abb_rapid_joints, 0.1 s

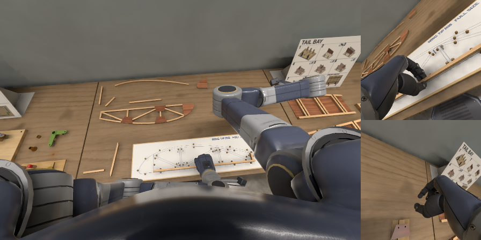R joints -1 60 86 86 -27 -73 -63, 467 -523 152, 0 0 -100, 91 -42 0, 6, tips 15 32 124, 16 62 126, 6 44 75, -10 40 66, -21 39 60. L joints -76 11 -20 85 -34 -99 92, 179 -134 38, 1 1 -100, -100 -1 -1, 4, tips 15 -37 124, 23 -56 125, 6 -56 125, -10 -43 56, -22 -42 50. Torso joints 735. Base. Head -6 63. Camera 96 -8 716, 45 -4 -89, -10 -100 0
T_ROB_R: MoveAbsJ [-0.7,59.9,85.9,85.6,-27.1,-72.7,-63.1], vmax, fine, tool0;
T_ROB_R: g_MoveTo 6.1;
T_ROB_R: Set_thumb [15.0,31.9,124.0];
T_ROB_R: Set_index [15.7,62.4,125.8];
T_ROB_R: Set_middle [5.9,43.7,74.6];
T_ROB_R: Set_ring [-9.6,40.2,65.8];
T_ROB_R: Set_little [-21.2,39.1,59.6];
T_ROB_L: MoveAbsJ [-76.4,11.0,-19.8,85.0,-34.0,-98.8,91.7], vmax, fine, tool0;
T_ROB_L: g_MoveTo 4.0;
T_ROB_L: Set_thumb [14.7,-37.0,123.9];
T_ROB_L: Set_index [23.3,-55.9,125.0];
T_ROB_L: Set_middle [6.4,-56.1,125.1];
T_ROB_L: Set_ring [-9.9,-43.4,55.7];
T_ROB_L: Set_little [-21.8,-41.8,50.5];
Set_torso [734.9];
Set_base [0.0,0.0,0.0];
Set_head [-5.7,63.0];

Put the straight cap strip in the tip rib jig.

T_ROB_R: g_MoveTo 6.2;
T_ROB_R: Set_thumb [15.0,31.7,124.0];
T_ROB_R: Set_index [15.3,61.7,125.8];
T_ROB_R: Set_middle [5.8,43.7,74.8];
T_ROB_R: Set_ring [-9.7,40.4,65.4];
T_ROB_R: Set_little [-21.2,39.1,59.5];
T_ROB_L: MoveAbsJ [-76.4,11.0,-19.8,84.5,-33.9,-98.4,92.0], vmax, fine, tool0;
T_ROB_L: g_MoveTo 0.0;
T_ROB_L: Set_thumb [16.0,-44.8,122.1];
T_ROB_L: Set_index [23.2,-52.5,124.3];
T_ROB_L: Set_middle [5.9,-52.7,123.7];
T_ROB_L: Set_ring [-10.1,-42.7,55.9];
T_ROB_L: Set_little [-21.5,-41.7,50.5];
Set_base [-0.1,-0.1,0.0];
